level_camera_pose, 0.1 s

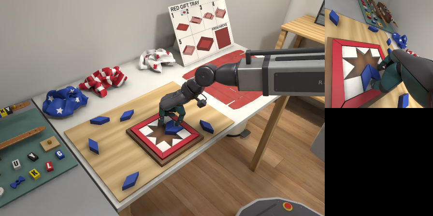R 53 648 699, 1 100 -3, -100 1 7, 21, tips 15 20 122, 15 75 123, 6 36 87, -9 32 78, -18 32 70. Base. Camera 1492, 3 64 77, 100 -4 0
R513662425501600497400501507021t500500500i500500500m500500500r500500500l500500500 B500500500

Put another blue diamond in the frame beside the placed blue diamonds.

R514660425501600497400501507020t500499500i500500499
